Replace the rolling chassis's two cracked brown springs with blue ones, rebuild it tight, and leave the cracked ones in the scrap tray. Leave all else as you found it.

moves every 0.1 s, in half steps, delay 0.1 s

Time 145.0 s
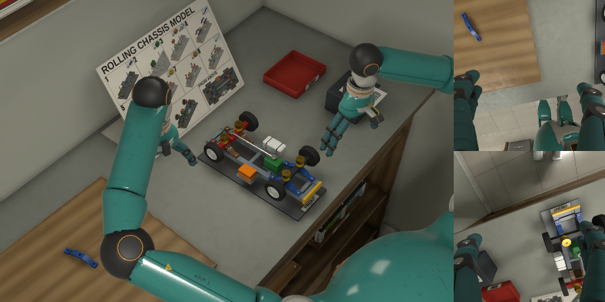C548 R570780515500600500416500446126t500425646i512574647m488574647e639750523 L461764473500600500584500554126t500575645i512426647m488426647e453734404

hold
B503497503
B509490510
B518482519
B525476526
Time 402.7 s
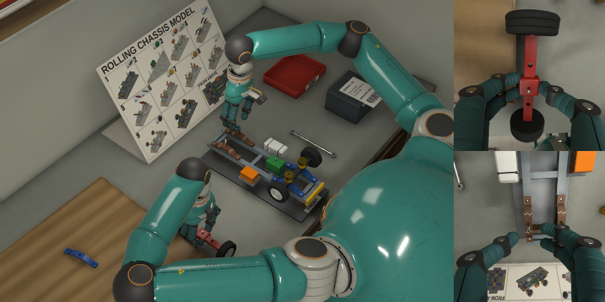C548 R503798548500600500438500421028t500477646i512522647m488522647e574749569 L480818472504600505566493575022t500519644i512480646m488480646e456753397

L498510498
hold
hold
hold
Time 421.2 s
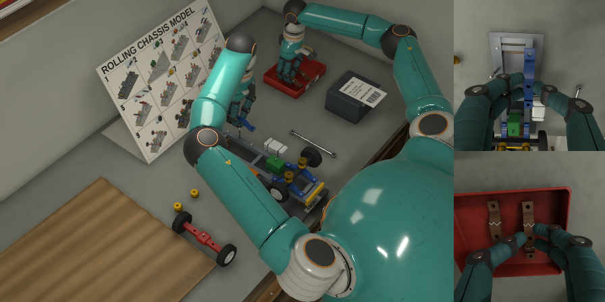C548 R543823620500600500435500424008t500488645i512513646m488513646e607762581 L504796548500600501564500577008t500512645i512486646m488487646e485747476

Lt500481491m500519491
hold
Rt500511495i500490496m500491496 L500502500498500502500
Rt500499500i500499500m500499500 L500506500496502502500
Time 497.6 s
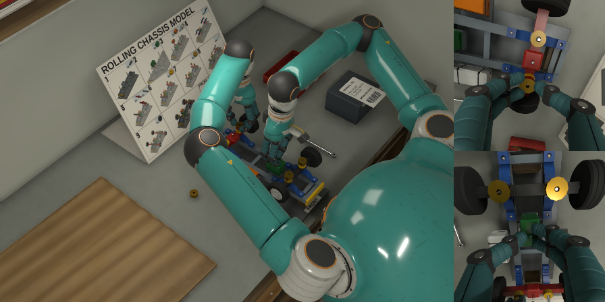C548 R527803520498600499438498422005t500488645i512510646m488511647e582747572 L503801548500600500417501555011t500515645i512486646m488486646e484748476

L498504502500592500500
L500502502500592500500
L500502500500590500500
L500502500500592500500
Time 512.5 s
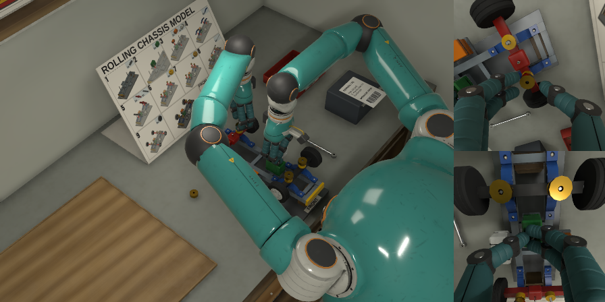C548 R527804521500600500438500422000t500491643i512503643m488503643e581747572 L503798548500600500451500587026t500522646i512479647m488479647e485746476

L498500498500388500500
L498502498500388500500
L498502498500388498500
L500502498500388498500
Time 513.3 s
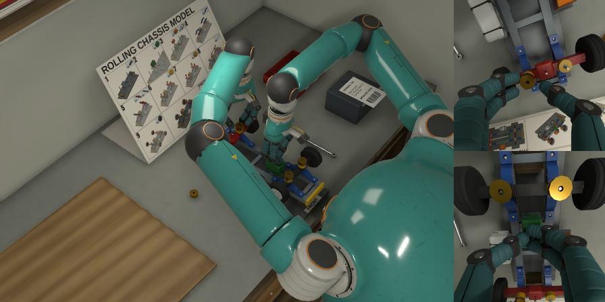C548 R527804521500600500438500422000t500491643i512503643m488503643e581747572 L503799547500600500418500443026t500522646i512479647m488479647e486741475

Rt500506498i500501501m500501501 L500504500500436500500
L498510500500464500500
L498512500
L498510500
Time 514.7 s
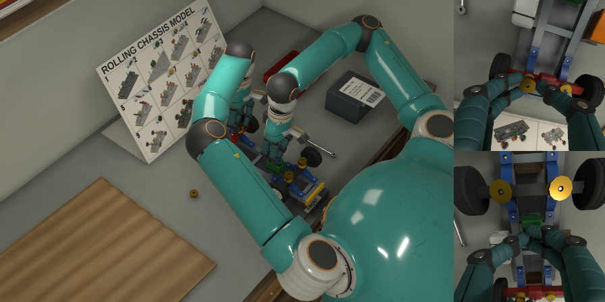C548 R527804521500600500438500422000t500491643i512503643m488503643e581748572 L503801547500600500456500410015t500516646i512483647m488484648e486740475

Lt500474485i500522490m500522489
Lm500521490
Rt500506498 Li500522491
Lt500478488i500520491m500518492
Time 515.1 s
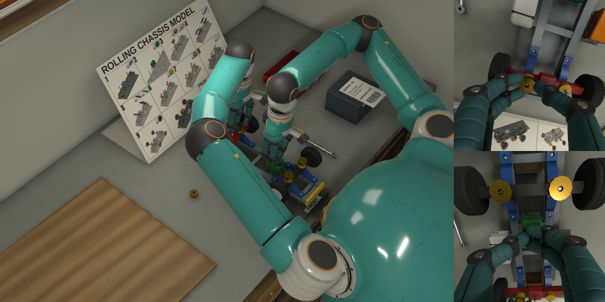C548 R527804521500600500438500422000t500491643i512503643m488503643e581748572 L503802547500600500456500410012t500514645i512484646m488487646e486741474

Lt500483492i500516494m500514495
hold
hold
Lm500514494
hold
L500498500
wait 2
L500498500500524500500
L498498500500550500500
L498498502500578498500t500481491i500517493m500515494
L498500502500600498500t500478489i500519492m500517492
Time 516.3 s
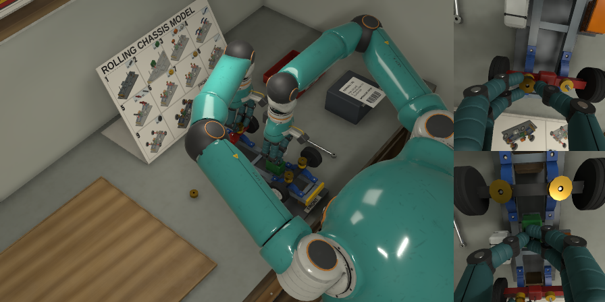C548 R527804521500600500438500422000t500491643i512503643m488503643e581747572 L503802547500600500440500420012t500514645i512484646m488487646e485741474

L498500502500610500500t500482492i500516494m500514494
L500498502500614500500t500480490i500518492m500516493
L500498500500612500500t500477488i500520491m500518492
L500500500500612500500t500475486i500522490m500520491
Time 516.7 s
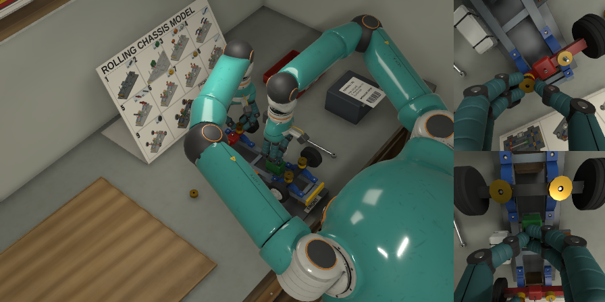C548 R527804521500600500438500422000t500491643i512503643m488503643e581747572 L503802548501600500401500486012t500515645i512485646m488487646e485744475

L500498500500614502500
L500498500500614502500m500519491
L498500500500612500500
L498500498500612500500
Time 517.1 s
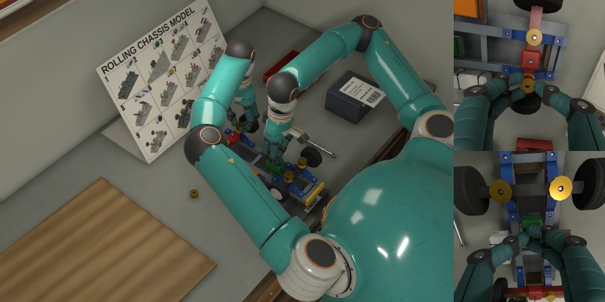C548 R527804521500600500438500422000t500491643i512503643m488503643e581747572 L503802548500600500423500564011t500514645i512485646m488488646e485747476

L498498498500612500500
L498500498500612500500
L498500498500614500500
L498498500500612502500
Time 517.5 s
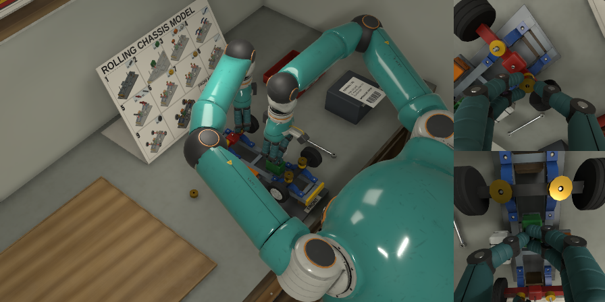C548 R527804521500600500438500422000t500491643i512503643m488503643e581748572 L504802548500600500496500600011t500514645i512485646m488488646e484749476

L498498500500612502500
L498500498500612500500
L498500498500612500500e498498496
L496498500502612500500
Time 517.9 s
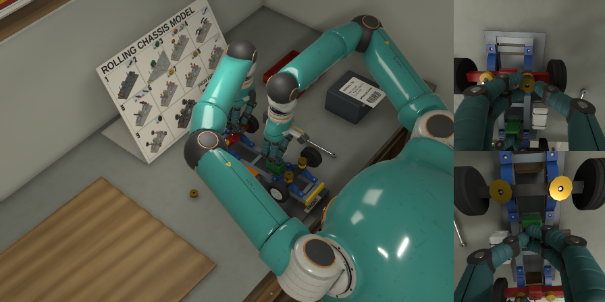C548 R527804521500600500438500422000t500491643i512503643m488503643e581748572 L504802548500600500572501570011t500514645i512485646m488488646e484751476

L496498500502614500500t500478489i500520492m500517493
Rt500505498i500502501m500502501 L496498498500612500500t500475487i500522490m500519491
L496498500500610500500
L498498500500612498500
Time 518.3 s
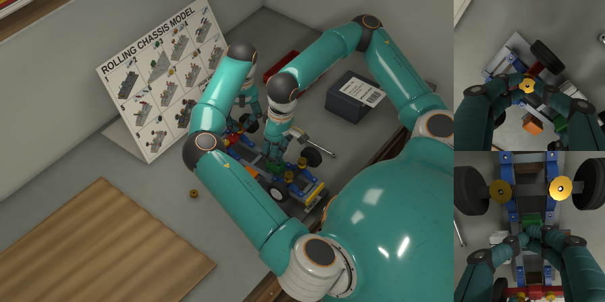C548 R527804521500600500438500422000t500491643i512503643m488503643e581747572 L504802547499600500600501494011t500514645i512485646m488488646e483751476

L498498500500612498500
Rt500507498i500500501m500500501 L498498500500612500500
L498498500500614500500
Rt500508497 L498498500500610500500
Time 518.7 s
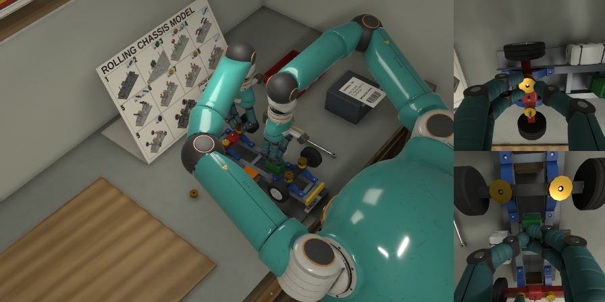C548 R527804521500600500438500422000t500491643i512503643m488503643e581747572 L504802547500600500563500422011t500514645i512485646m488488646e483752476

Rt500507497 L498498500500590500500
Rt500506498i500502501m500502501 L498498500500564500500
Rt500504499 L500498500500534498500t500478488i500520491m500517492
Ri500503501m500503501 Lt500483492i500516494m500513495
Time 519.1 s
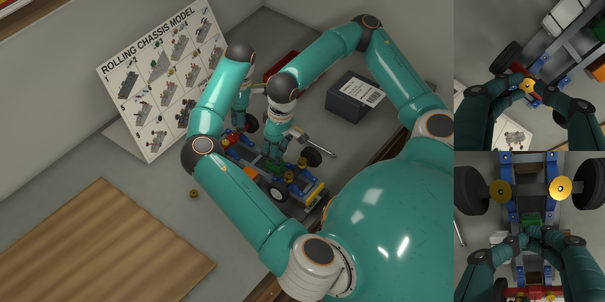C548 R527804521500600500438500422000t500491644i512503643m488503643e581747572 L503802547500600500501500400011t500514645i512485646m488488646e482753476

Rt500503499 Lt500481491i500517493m500514494
Ri500503502 Lt500479490i500519492m500516493
Lt500483492i500516494m500513495
Rt500505499i500502501m500502501 Lt500494497i500505498m500505498
Ri500501501m500501501 L502496500t500501500i500499500m500499500
L502490500500496500500t500502500i500498500m500498500
L502484500500490500500t500503500i500497500m500497500
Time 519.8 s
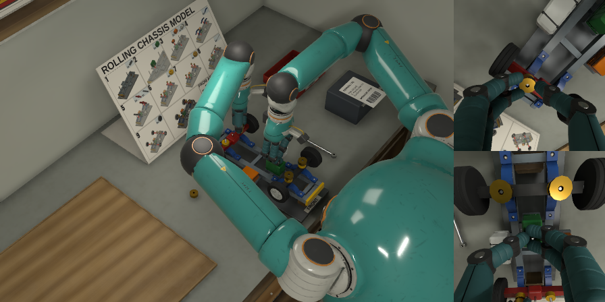C548 R527804521500600500438500422000t500492644i512504643m488504643e581747572 L503802547500600500496500400014t500516645i512484647m488486647e482753476

Rt500504499i500502501m500502501 L502484500500472500500t500504500i500496500m500497500
Rt500503499i500503501m500503501 L500492500498450500500t500504500m500494500
Rt500502500i500503502m500503502 L498498500498422500500t500503500
Ri500504502m500504502 L498500502500400500500t500502500
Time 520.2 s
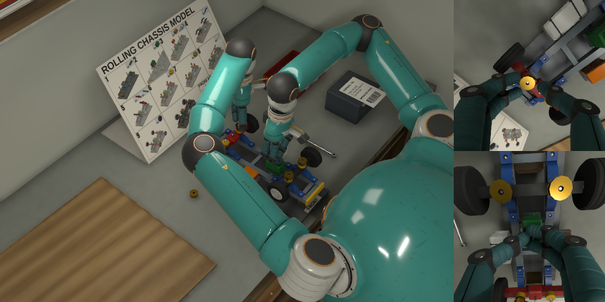C548 R527804521500600500438500422000t500492644i512504643m488504643e581747572 L504798547500600500517500401022t500520645i512480647m488482647e483751476

Ri500503502m500503502 L500500502500390500500
L500500500500390500500
L498502502500388500500
Rt500501500i500504502m500504502 L496500502500388500500
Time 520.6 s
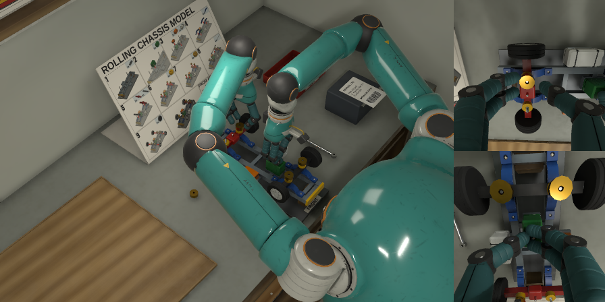C548 R527804521500600500438500422000t500492644i512504643m488504643e581747572 L505798547500600500581500442026t500522645i512479647m488479647e484750476

L498500502500388500500
Ri500505502m500505502 L498500502500390500500
Rt500500501 L496500502500388500500e504486498
L496502502500388500500
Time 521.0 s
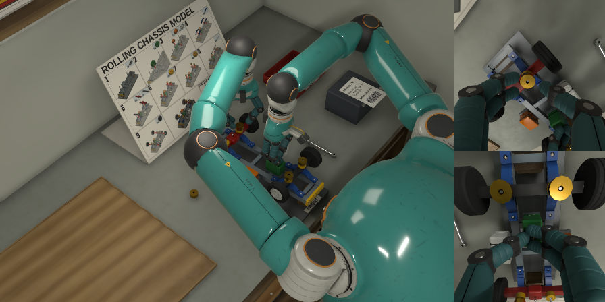C548 R527804521500600500438500422000t500492644i512504643m488504643e581747572 L504798548500600500598500521026t500522645i512479647m488479647e484749476

Rt500501500i500504502m500504502 L496500502500388500500
L498504502500390500500
Rt500502499m500502501 L498500502500388500500
Rt500503499i500502501 L496500500500388500500
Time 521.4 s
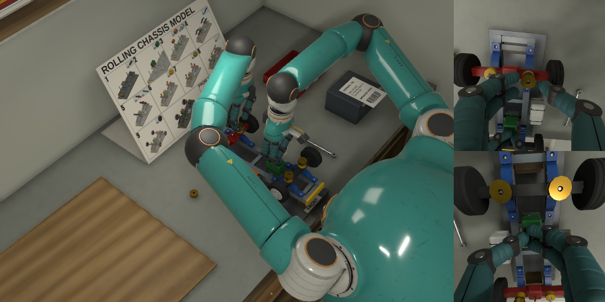C548 R527804521500600500438500422000t500491644i512505644m488505644e581747572 L504798548500600500551500586026t500522645i512479647m488479647e485747476

Rt500504499i500501501m500501501 L494500500500388500500
Rt500507498i500500501m500500501 L496500500500388500500
Rt500508497i500499500m500499500 L496500500500388500500
L496502500500390500500
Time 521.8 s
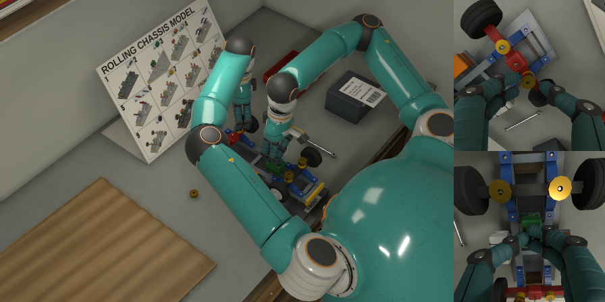C548 R527804520500600500438500422000t500491644i512504643m488504644e581747572 L503798548500600500469500595026t500522645i512479647m488479647e485746476

Rt500506497 L496502498500390500500
Rt500506498i500501501m500501501 L498502498500390500500
Rt500505498 L498500498500388500500
Rt500506498i500501501m500500501 L498500498500388500500
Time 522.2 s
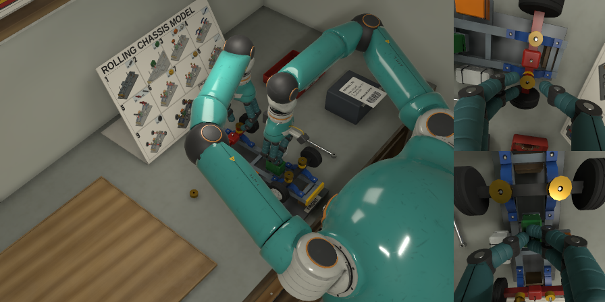C548 R527804520500600500438500422000t500491644i512504643m488504643e581747572 L503799548500600500409500542026t500522645i512479647m488479647e485744475

L498502498500388500500e504480496
L498504498500388500500e504482496
L500504498500390498500
L500504498500392498500
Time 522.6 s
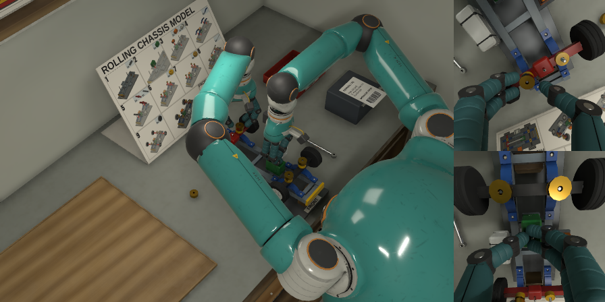C548 R527804520500600500438500422000t500491644i512504643m488504644e581747572 L503799547500600500408500461026t500522645i512479647m488479647e486741475

Rt500505499m500502501 L500508498500412500500
Ri500502501 L500506500500436500500
Rt500504499 L500508500500464500500
Rm500502501 L500512498
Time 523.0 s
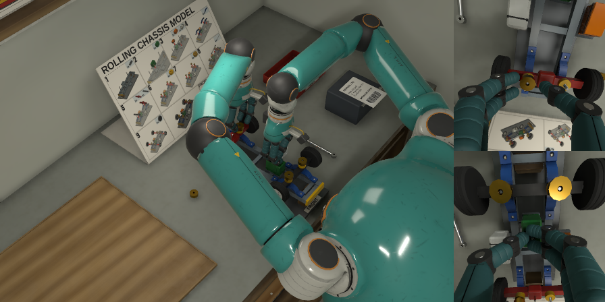C548 R527804521500600500438500422000t500491644i512504644m488504644e581747572 L503800547500600500451500413026t500522645i512479647m488479647e486739474

Rt500502499i500503501m500503501
Ri500503502
hold
Rt500505499i500501501m500501501
Rt500508497i500499500m500499500 L498502500t500497501i500505500m500505500
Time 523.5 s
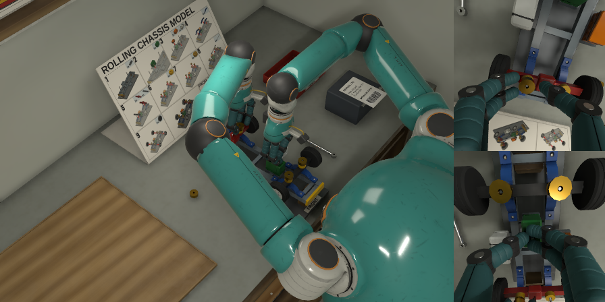C548 R527804520500600500438500422000t500491644i512504643m488504643e581747572 L504801547500600500456500410026t500522645i512479647m488479647e486740474

Lt500496501m500506500
Lt500495500i500506500
Rt500507497 Lt500494500i500506500m500501500
Lt500494500i500506500
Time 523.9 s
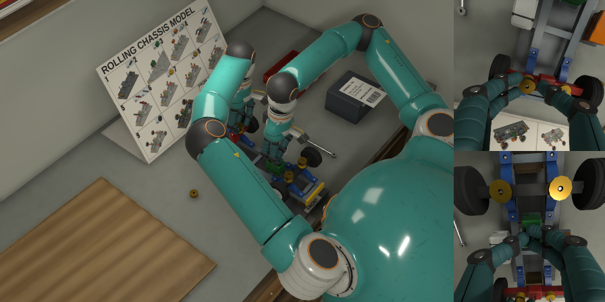C548 R527804521500600500438500422000t500491644i512504643m488504643e581747572 L504801547500600500456500410018t500518646i512484647m488482647e486740474

Lt500499499i500502499m500502499
Rt500506498i500500501m500500501 Lt500490495i500509496m500511496
Lt500482491i500515493m500517493
Lt500481491i500516493m500518493
hold
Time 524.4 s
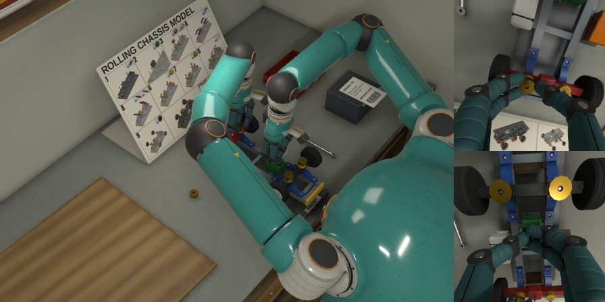C548 R527804520500600500438500422000t500491644i512504643m488504643e581747572 L504802547500600500456500410013t500515645i512486646m488483646e486740474

Rt500506498i500501501m500501501 Lt500481491i500515494
Rt500505499i500502501m500502501
Rt500504499 Li500516493m500518493
Ri500503501 Lt500480490
Rt500503499m500503501
Rt500502500i500503502 L498500500500504500500t500479489i500517492m500519492
L496500502500524500500t500478489
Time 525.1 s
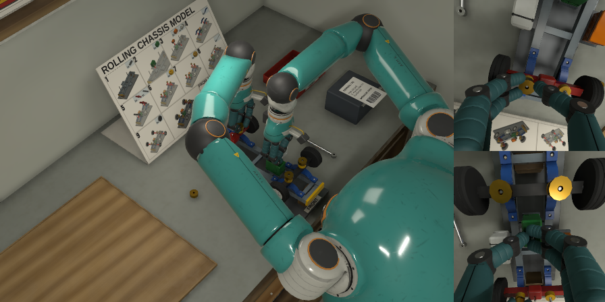C548 R527804521500600500438500422000t500491644i512504643m488504643e581747572 L504802547500600500456500410012t500514645i512487646m488484646e486740474

Rt500504499i500502501m500502501 L496500502500548500500m500520492
L496500502500576500500t500477488i500519492m500521492
L496500504500600500500t500476487m500522491
L496500504500610500500
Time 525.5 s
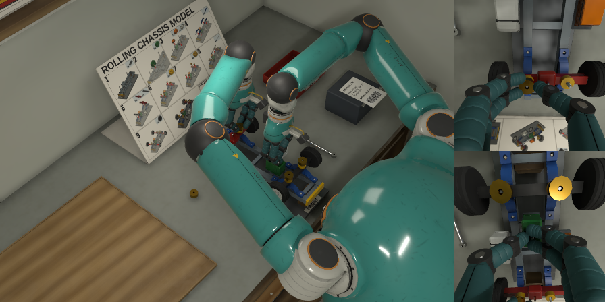C548 R527804521500600500438500422000t500491644i512504643m488504643e581747572 L503802547500600500428500431011t500514645i512487646m488484646e485741474

L496500504500614500500m500521491
L498500504500614500500
L498500504500612500500
L500500504500612500500
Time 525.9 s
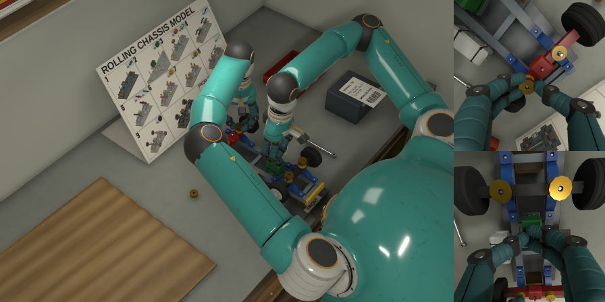C548 R527804521500600500438500422000t500491644i512504643m488504643e581747572 L503802547500600500400500506011t500514645i512487646m488484646e485744475

Ri500501501m500501501 L502500504500614500500
L502500504500614500500
L504500502500612500500
L504500502500614500500
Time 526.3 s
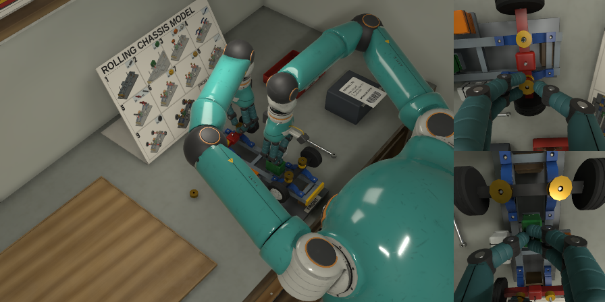C548 R527804521500600500438500422000t500491644i512504643m488504643e581747572 L503802548500600500437500578011t500514645i512487646m488484646e484746475

L504500502500614500500
L504500502500612500500
L504500500500612500500
L504500498500612500500
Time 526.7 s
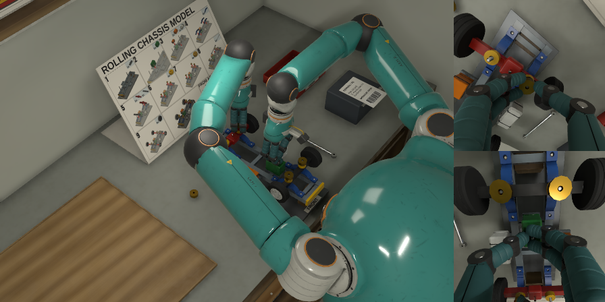C548 R527804521500600500438500422000t500491644i512504643m488504643e581747572 L503802548500600500517500599011t500514645i512487646m488484646e485748476

Ri500502501 L502500498500612500500
Rm500502501 L502500496498612500500
L502500496498612500500
L500500496500612500500
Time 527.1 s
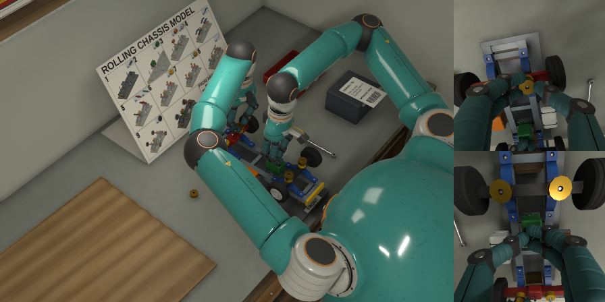C548 R527804521500600500438500422000t500491644i512504643m488504643e581747572 L504802548499600500584500554011t500514645i512487646m488484646e484750476

L498500494500612498500
L498500494500612500500
L496500496500612500500
L494500497500612500500
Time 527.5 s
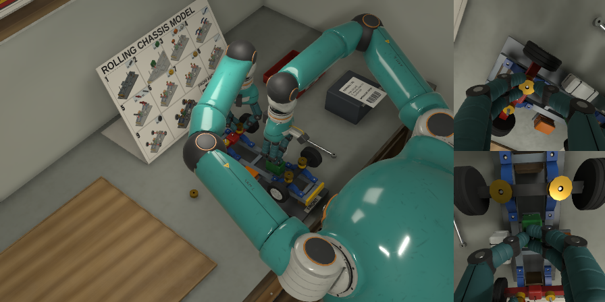C548 R527804521500600500438500422000t500491644i512504643m488505643e581747572 L504802548500600501596500473011t500514645i512487646m488484646e484751476

L494500497500612500500
L492500497498612500500
L492500499498608500500
L492500501500588500500
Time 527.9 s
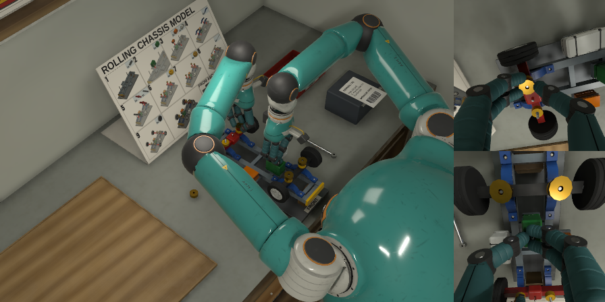C548 R527804521500600500438500422000t500491644i512504643m488505643e581747572 L504802547500600500544500410011t500514645i512488646m488484646e483753476

L494500500500564500500
L494500500500534500500
hold
hold
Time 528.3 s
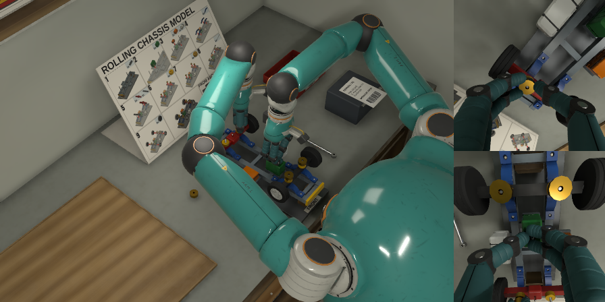C548 R527804521500600500438500422000t500491644i512504643m488505643e581747572 L504802547500600500496500400011t500514645i512488646m488484646e483753476

L494498502t500481491i500514494m500516494
L494496502t500493497i500505498m500506498
L494490500500496500500t500501500i500499500m500499500
L496484500500488500500t500502500i500498500m500498500
L496482500500470500500t500503500i500497500m500497500
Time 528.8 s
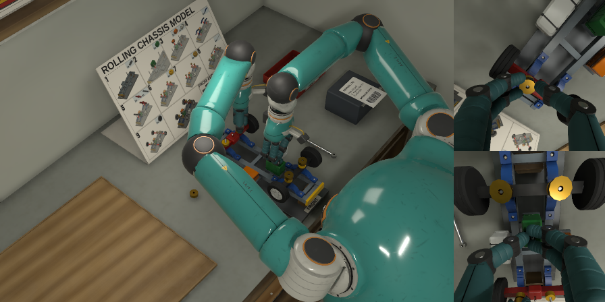C548 R527804521500600500438500422000t500491644i512504643m488505643e581747572 L504801547500600500496500400014t500516645i512486647m488484647e483753476

L498490500500450500500t500505500i500494500m500495500
L500496500500422500500t500505500i500494500m500496500
L500500500500400500500i500495500
L500500502500390500500
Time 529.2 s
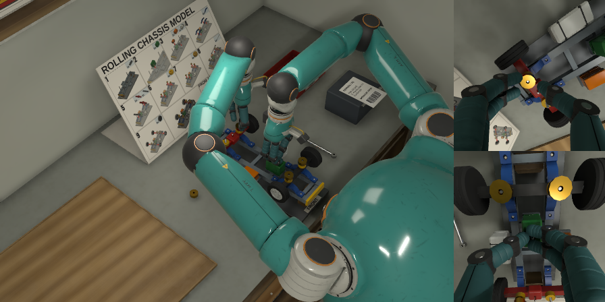C548 R527804521500600500438500422000t500491644i512504643m488505643e581747572 L504798547500600500533500405022t500520645i512482646m488480647e483751476

L500500502500388500500t500501500
L500500502500388500500
L500502502500388500500e502488500
L500502502500390500500
